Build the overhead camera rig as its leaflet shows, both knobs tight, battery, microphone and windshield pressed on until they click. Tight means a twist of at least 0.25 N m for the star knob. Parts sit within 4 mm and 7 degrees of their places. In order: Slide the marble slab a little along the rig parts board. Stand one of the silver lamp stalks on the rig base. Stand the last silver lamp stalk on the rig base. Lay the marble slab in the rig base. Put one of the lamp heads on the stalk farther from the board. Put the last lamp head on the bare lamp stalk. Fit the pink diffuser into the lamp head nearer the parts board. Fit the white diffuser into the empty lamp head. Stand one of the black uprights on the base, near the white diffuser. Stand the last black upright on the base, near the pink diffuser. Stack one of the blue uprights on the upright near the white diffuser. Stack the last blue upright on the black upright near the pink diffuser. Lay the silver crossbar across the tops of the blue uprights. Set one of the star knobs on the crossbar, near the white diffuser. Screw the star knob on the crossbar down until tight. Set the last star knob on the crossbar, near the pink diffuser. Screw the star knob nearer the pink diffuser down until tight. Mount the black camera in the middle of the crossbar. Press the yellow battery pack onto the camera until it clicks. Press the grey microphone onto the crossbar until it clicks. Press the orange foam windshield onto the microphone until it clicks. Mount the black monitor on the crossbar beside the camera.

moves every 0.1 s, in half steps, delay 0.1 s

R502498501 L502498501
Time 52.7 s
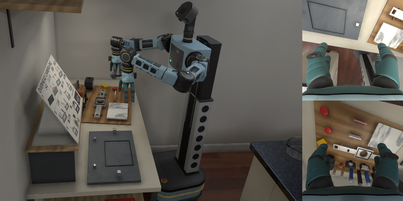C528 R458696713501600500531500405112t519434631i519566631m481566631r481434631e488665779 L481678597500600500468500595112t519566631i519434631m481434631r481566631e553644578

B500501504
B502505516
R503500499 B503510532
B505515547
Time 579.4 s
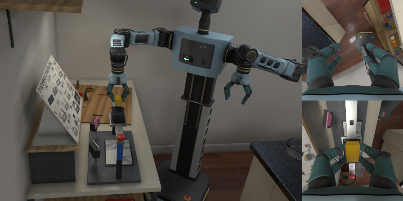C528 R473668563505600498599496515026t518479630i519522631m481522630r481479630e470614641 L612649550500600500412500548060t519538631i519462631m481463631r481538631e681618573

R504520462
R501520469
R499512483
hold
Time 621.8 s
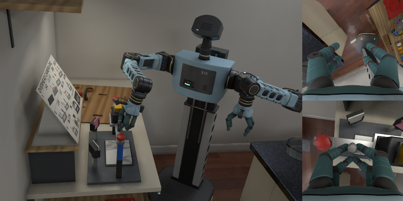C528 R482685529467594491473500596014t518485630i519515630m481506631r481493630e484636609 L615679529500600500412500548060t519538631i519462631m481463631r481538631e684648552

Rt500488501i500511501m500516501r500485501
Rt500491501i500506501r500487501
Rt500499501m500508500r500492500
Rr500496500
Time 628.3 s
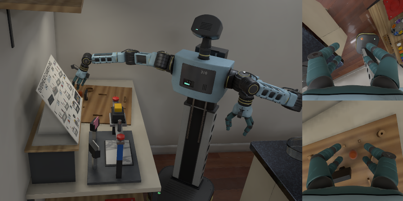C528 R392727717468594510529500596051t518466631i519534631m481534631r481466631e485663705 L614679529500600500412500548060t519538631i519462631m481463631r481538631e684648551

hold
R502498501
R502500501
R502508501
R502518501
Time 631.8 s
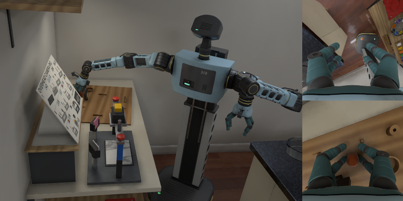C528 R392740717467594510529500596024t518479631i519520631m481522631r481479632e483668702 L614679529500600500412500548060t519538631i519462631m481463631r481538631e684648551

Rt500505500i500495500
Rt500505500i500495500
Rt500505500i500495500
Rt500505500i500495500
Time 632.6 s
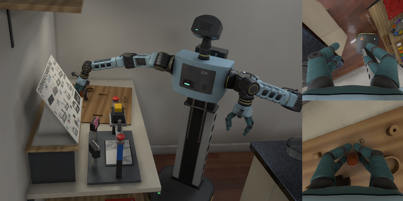C528 R392740717467594510529500596001t518492631i519508631m481523631r481477631e483668702 L614679529500600500412500548060t519538631i519462631m481463631r481538631e683648551

Rt500507497i500489495m500488497r500513496
Rt500517490i500473483m500470487r500531486
Rt500503499i500495498m500497499r500504499
Rt500513493i500479488m500479492r500521492
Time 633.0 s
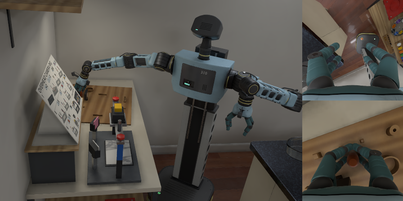C528 R392740717467594510529500596000t518495630i519505631m481521631r481481631e483668702 L614679529500600500412500548060t519538631i519462631m481463631r481538631e683648551

Rt500523486i500465474m500464480r500536480
Rt500529479i500459463m500456471r500544470
Ri500459464r500543471
hold
Rt500527481
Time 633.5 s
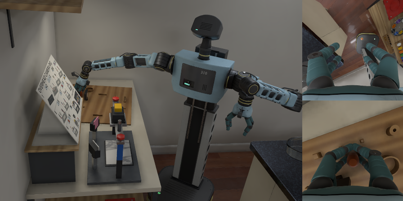C528 R392740717467594510529500596000t518496629i519505631m481520630r481481631e483668702 L614679529500600500412500548060t519538631i519462631m481463631r481538631e683648551

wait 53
R502496501
R502488501
R502478501
R502472501
R503468499
R504464498
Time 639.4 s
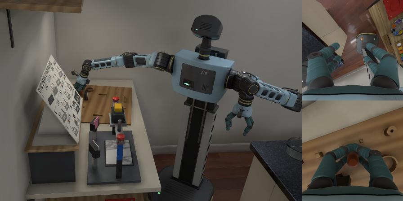C528 R392738718467594510529500596000t518496629i519505631m481520630r481481631e483667702 L614679529500600500412500548060t519538631i519462631m481463631r481538631e683648551

R505458496
R506446494
R508434491e517486518
R508428491
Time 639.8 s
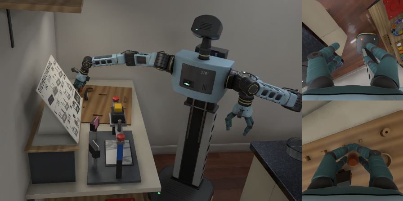C528 R392731717467594510529500596000t518496629i519505631m481520630r481481631e485664705 L614679529500600500412500548060t519538631i519462631m481463631r481538631e683648551

R508430491
R507442493
R506456494
R502472497
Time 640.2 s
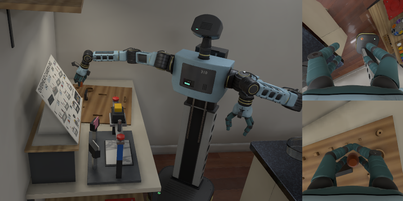C528 R393720715467594510529500596000t518496629i519505631m481520630r481481631e488661708 L614679529500600500412500548060t519538631i519462631m481463631r481538631e684648551

hold
hold
hold
hold
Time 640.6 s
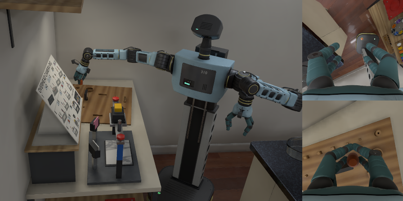C528 R393716715467594510529500596000t518496629i519505631m481520630r481481631e488660708 L614679529500600500412500548060t519538631i519462631m481463631r481538631e684648551

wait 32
R508494491
R515488481500498500500
R525480466500496500500
R532472454500494500500e527506520
R540462438500492500500
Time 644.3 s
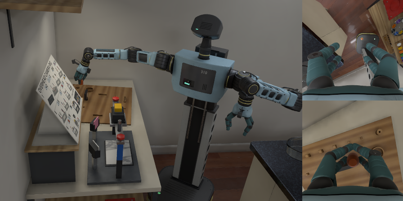C528 R395715712467594510528500596000t518496629i519505631m481520630r481481631e490660710 L614679529500600500412500548060t519538631i519462631m481463631r481538631e684648551

R545456427500490500500
R551450419500488500500
R553448415500488500500e525498514
R555448412498488499500
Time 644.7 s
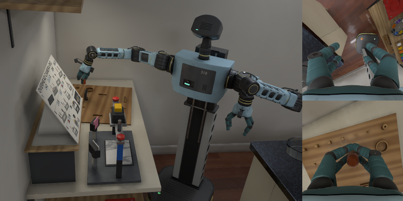C528 R402708701465593508523500597000t518496629i519505631m481520630r481481631e495660714 L614679529500600500412500548060t519538631i519462631m481463631r481538631e683648551

R555448412499488497500
R553450411499488497500e505498503
R555448412499488497500
R555446412498490499500
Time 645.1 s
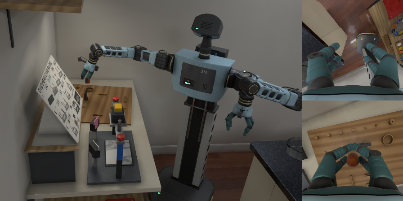C528 R411700686465593506516499599000t518496629i519505631m481520630r481481631e498660716 L614679529500600500412500548060t519538631i519462631m481463631r481538631e684647552

R557446413498490499500e491498496
R555448412498488499500
R555450412499488497500
R555450412499488497500
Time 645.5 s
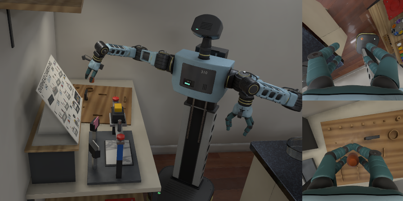C528 R420691671464593504510500599000t518496629i519505631m481520630r481481631e497659715 L614679529500600500412500548060t519538631i519462631m481463631r481538631e684648551

R555452409499488497500e465492480
R555454409498488499500
R554454406498488499500e456476472
R552456405498490499500
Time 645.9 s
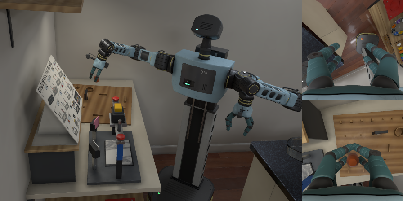C528 R430683656465594502503499600000t518496629i519505631m481520630r481481631e492658712 L614679529500600500412500548060t519538631i519462631m481463631r481538631e684648551

R553458404499490497500
R552462402499492497500
R550464401498492499500
R550466401498492499500
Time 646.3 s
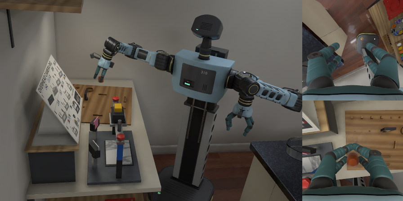C528 R438676640465594500498499600000t518496629i519505631m481520630r481481631e484653706 L614679529500600500412500548060t519538631i519462631m481463631r481538631e684648551

R550466401498492499500
R547466402500492500500
R546468401500492500500
R546468401500492500500
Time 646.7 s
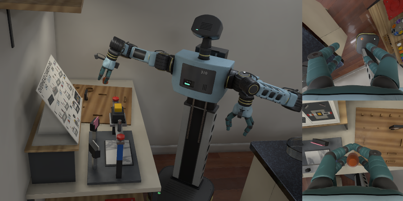C528 R447670623465594498494500600000t518496629i519505631m481520630r481481631e474648694 L614679529500600500412500548060t519538631i519462631m481463631r481538631e684648551

R546468401498492499500
R547470402498492499500e467466404
R547472402498492499500
R544474400497492501500
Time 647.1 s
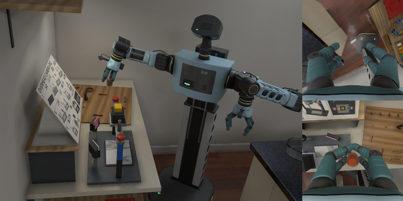C528 R454665606466594497489499599000t518496629i519505631m481520630r481481631e466644678 L614679529500600500412500548060t519538631i519462631m481463631r481538631e684648551

R541476398499492502500
R537478395497492501500
R534482393498492499500e503458400
R531486391497492501500e512450405
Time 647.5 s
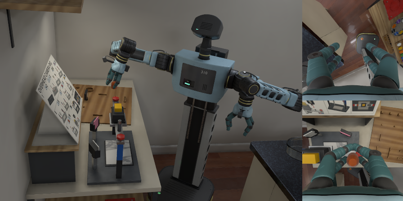C528 R462661589466594496485499599000t518496629i519505631m481520630r481481631e464638660 L615679529500600500412500548060t519538631i519462631m481463631r481538631e684648552

R526488390499494502500e521444409
R522492390497494501500
R517496389497494501500
R516498388497492501500
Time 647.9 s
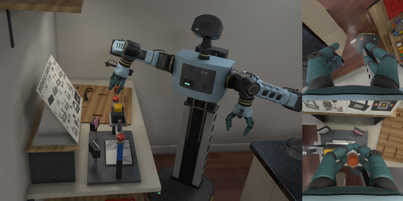C528 R467659570466594495481499598000t518496629i519505631m481520630r481481631e467629644 L615679529500600500412500548060t519538631i519462631m481463631r481538631e684648552

R516500388497492501500
R517500387497492501500
R517500389496492502500
R518504392496492502500
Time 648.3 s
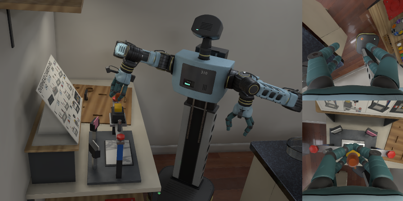C528 R470659551467594494477499597000t518496629i519505631m481520630r481481631e474627627 L615679529500600500412500548060t519538631i519462631m481463631r481538631e684648552

R515514400
R511528417
R507540435m500458472
R503542454
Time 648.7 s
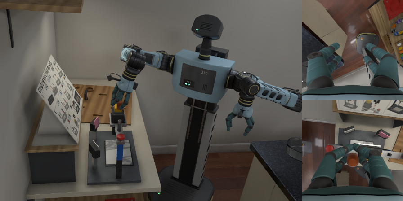C528 R473661533467594492475499597000t518496629i519505631m481520630r481481631e485627612 L615679529500600500412500548060t519538631i519462631m481463631r481538631e684648552

R500534471497498501500
R497520486
R498508496
hold
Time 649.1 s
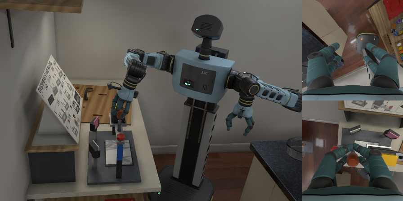C528 R474667526467594492474499597000t518496629i519505631m481520630r481481631e489630606 L615679529500600500412500548060t519538631i519462631m481463631r481538631e684648552

hold
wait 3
R497500505
R496500507
hold
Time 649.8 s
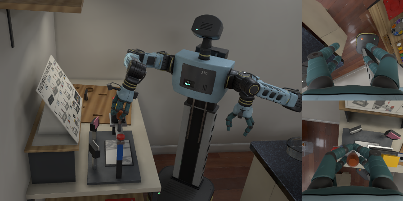C528 R474667526467594491474500596000t518496629i519505631m481520630r481481631e489630606 L615679529500600500412500548060t519538631i519462631m481463631r481538631e684648552

hold
hold
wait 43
R499504504
R501508506
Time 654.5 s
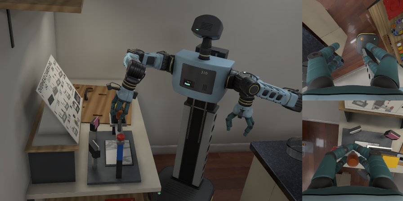C528 R473667526467594491474500596000t518496629i519505631m481520630r481481631e489630607 L615679529500600500412500548060t519538631i519462631m481463631r481538631e684648552

R501512506
R501512506
R499512504
R499510504
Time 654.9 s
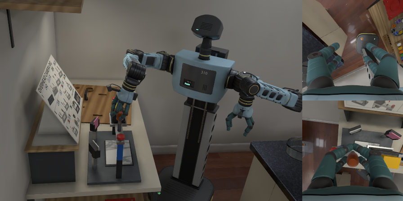C528 R473669526467594491474500596000t518496629i519505631m481520630r481481631e488631607 L615679529500600500412500548060t519538631i519462631m481463631r481538631e684648552

R499510504
R501508503
R501508503
R501510503
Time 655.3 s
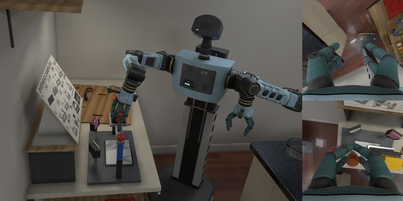C528 R473671526467594491474500596000t518496629i519505631m481520630r481481631e487632607 L615679529500600500412500548060t519538631i519462631m481463631r481538631e684648552

R499510504
R499510504
R499510504
R501508503
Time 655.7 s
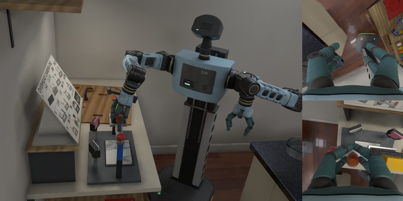C528 R473673526467594491474500596000t518496629i519505631m481520630r481481631e487632607 L615679529500600500412500548060t519538631i519462631m481463631r481538631e684648552

R501506503
hold
hold
hold
hold
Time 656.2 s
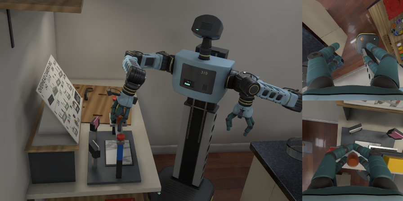C528 R474674526467594491474500596000t518496629i519505631m481520630r481481631e487633607 L615679529500600500412500548060t519538631i519462631m481463631r481538631e684648552

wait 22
R499500504
R499502504
R499504504
R499506504
R501506503
R501504503
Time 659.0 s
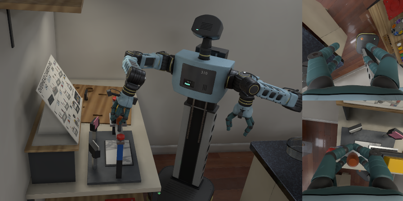C528 R474675526467594491474500596000t518496629i519505631m481520630r481481631e487633607 L615679529500600500412500548060t519538631i519462631m481463631r481538631e684648552

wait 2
R499504502
R499506502
hold
R498508503
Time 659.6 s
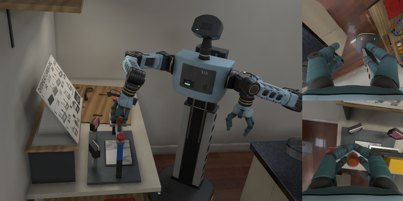C528 R474675526467594491474500596000t518496629i519505631m481520630r481481631e487633607 L615679529500600500412500548060t519538631i519462631m481463631r481538631e684648552

R498512503
hold
R499512502
R499512502
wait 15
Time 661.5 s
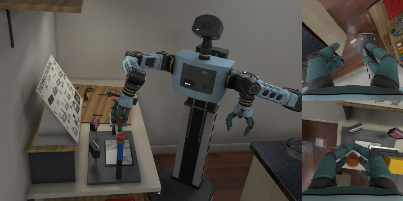C528 R474675526467594491474500596000t518496629i519505631m481520630r481481630e487634607 L615679529500600500412500548060t519538631i519462631m481463631r481538631e684648552

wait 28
R498508503
R498506503
R498502503
R498500503
R499496502
R499494502
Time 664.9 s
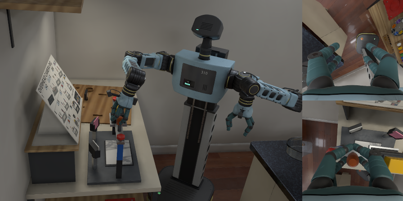C528 R474675526467594491474500596000t518496629i519505631m481520630r481481631e486633607 L615679529500600500412500548060t519538631i519462631m481463631r481538631e684648552

R501490503
R501488503
hold
hold
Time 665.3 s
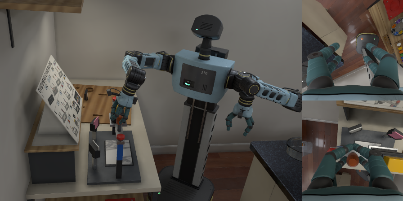C528 R474674526467594491474500596000t518496629i519505631m481520630r481481631e487633607 L615679529500600500412500548060t519538631i519462631m481463631r481538631e684648552

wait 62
R499498504
R499494504
R499488504
R501484503
